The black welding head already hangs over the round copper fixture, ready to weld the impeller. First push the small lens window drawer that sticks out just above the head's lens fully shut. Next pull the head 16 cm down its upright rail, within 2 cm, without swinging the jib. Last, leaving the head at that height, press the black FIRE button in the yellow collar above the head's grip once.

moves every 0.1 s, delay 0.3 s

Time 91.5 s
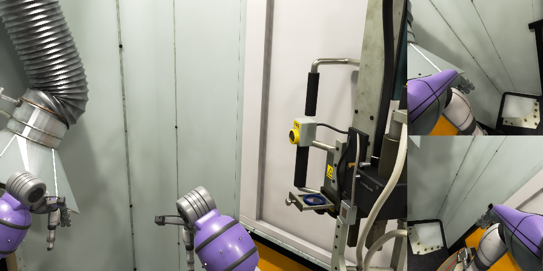C517 R493643455500600500501500600096t515488623i521606624m504606625r487607622e533645392 L397643477500600500499500400096t515512623i521394624m504394625r487393622e364654423

hold
R502499499501499498500t500506501i500494501m500494500r500494500
R505498498503498494500t500511501i500489501m500488500r500488500
R508496497505496490500t500512501i500488501m500488500r500488500
R510494496507495488500t500512500i500488500m500488500r500488500
R511492496508494486500t500512500i500489500m500488500r500488500
R511492496508494484500t500512500i500489500m500488500r500488500
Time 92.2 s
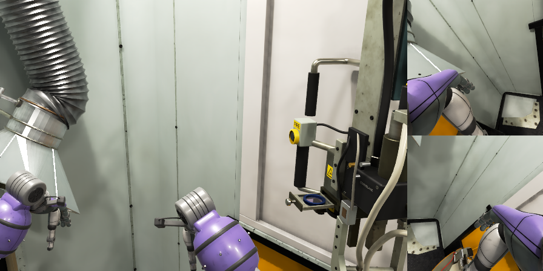C517 R495642454506600503499497600085t515496624i521596626m504597625r488598622e533645391 L397643477500600500499500400096t515512623i521394624m504394625r487393622e364654423

R511491496507495484500t500505500i500499500m500499500r500495500
R511490497507495484500t501514499i500493500m500497500r500496500
R510489497507495483500t500503500i500497500m500496500
R509490498506495483500t500507499i500495499m500495499
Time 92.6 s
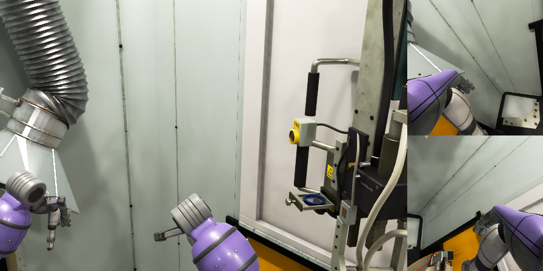C517 R501639453527595516488486598057t515511624i521583626m504583625r488583622e535645387 L397643477500600500499500400096t515512623i521394624m504394625r487393622e364654423

R509489498506496483500t501516497i500488498m500491499r500499500
R509488498506496483500t500497500i500501500m500499500
R508488498505496483500i500503501
R507488499505496483500
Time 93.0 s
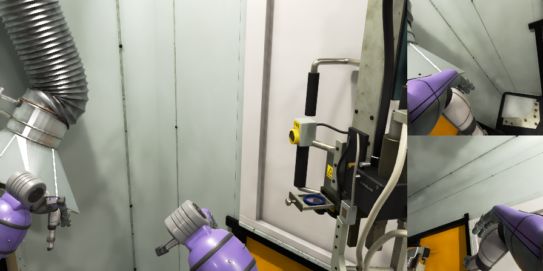C517 R507633452550581530475481595040t516522623i521576625m504578625r488581622e535645383 L397643477500600500499500400096t515512623i521394624m504394625r487393622e364654423

R506487499505497482500i500502500
R506486499505497482500
R506485499505497482500
R506486499505497483500
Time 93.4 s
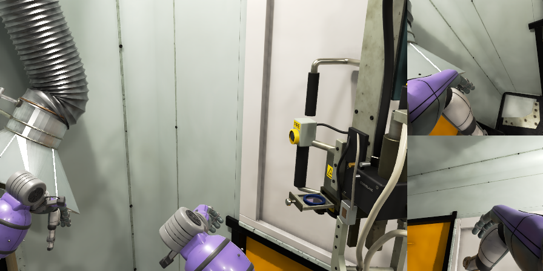C517 R511626452567563539465481592049t515515624i521579626m504579625r488580622e536645380 L397643477500600500499500400096t515512623i521394624m504394625r487393622e364654423

R506486499505497482500
R506485499505497482500e506504498
R506485499505497483500e507505500
R507485500505497482500
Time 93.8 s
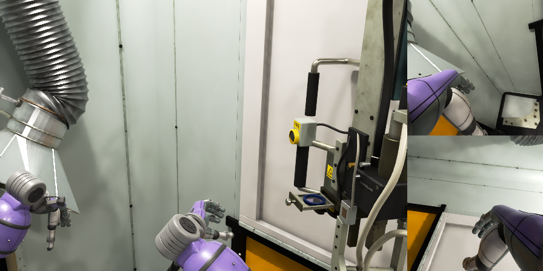C517 R513620452578542546457484589049t515515624i521579625m504579625r488580622e536646379 L397643477500600500499500400096t515512623i521394624m504394625r487393622e364654423

R507484500505497482500
R507485500505497482500
R507486500504497483500
R506487500504497484500
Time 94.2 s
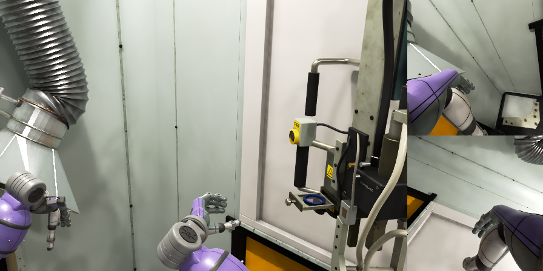C517 R517611452584513552448491585049t515515624i521579625m504579625r488580622e540648377 L397643477500600500499500400096t515512623i521394624m504394625r487393622e364654423

R505489499504498487500
R503492499503499490500
R502495500501500494500
hold
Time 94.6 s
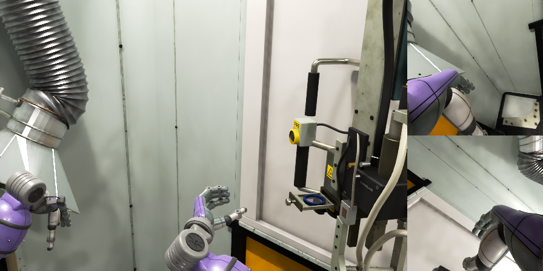C517 R519604452582489556444498583049t515515624i521579625m504579625r488580622e544651376 L397643477500600500499500400096t515512623i521394624m504394625r487393622e364654423

R500500500
hold
hold
R508500500
R520499501
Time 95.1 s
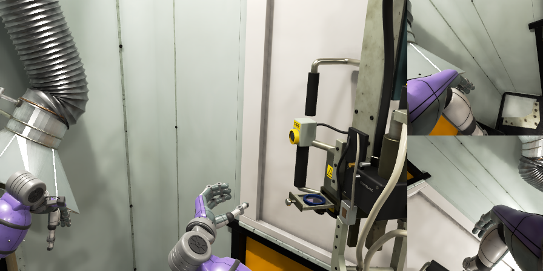C517 R520603452582484556444500583049t515515624i521579625m504579625r488580622e544652376 L397643477500600500499500400096t515512623i521394624m504394625r487393622e364654423

R532499502
R541499502
R539499503
R531500504
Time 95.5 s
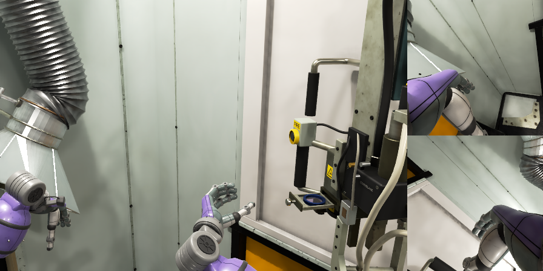C517 R526603453582484556444500583049t515515624i521579625m504579625r488580622e546654376 L397643477500600500499500400096t515512623i521394624m504394625r487393622e364654423

R524500503
R521500503
R522500504
R526500505e509511506
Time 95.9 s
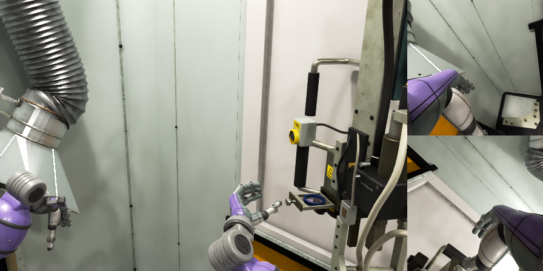C517 R541603454581485556443500582049t515514624i521579625m504579625r488580622e553661376 L397643477500600500499500400096t515512623i521394624m504394625r487393622e364654423

R528500505
R529500506
R526500505
R521500503t499499501
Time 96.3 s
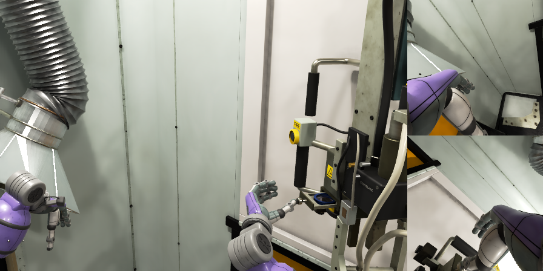C517 R551602456582485556444500583049t515515624i521579625m504579625r488580622e556665378 L397643477500600500499500400096t515512623i521394624m504394625r487393622e364654423

R515501503
R510500502
R508500501t500498500
R506500501t500499500
